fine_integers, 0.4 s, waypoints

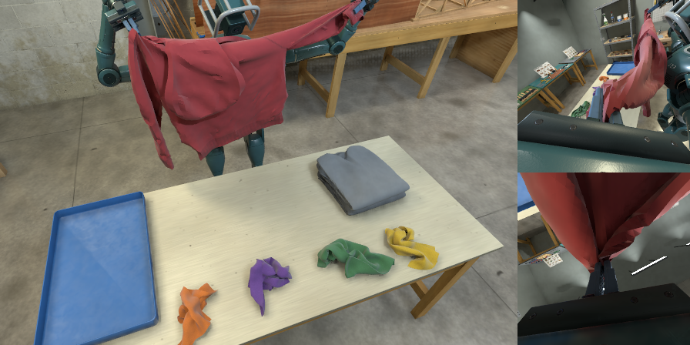R 275 -382 1535, 91 24 -34, -16 96 24, 4. L 264 480 1515, 49 -83 -25, -81 -33 -48, 5. Base. Camera 1431 -355 1938, -67 24 -70, 34 94 0
27455,-38222,153450,16,19333,3522,401,26439,47998,151477,16118,-15965,16918,527,0,0,0

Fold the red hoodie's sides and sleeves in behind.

27412,-38301,153385,61,19294,3489,0,26339,48033,151289,16086,-15949,16908,0,8,34,2
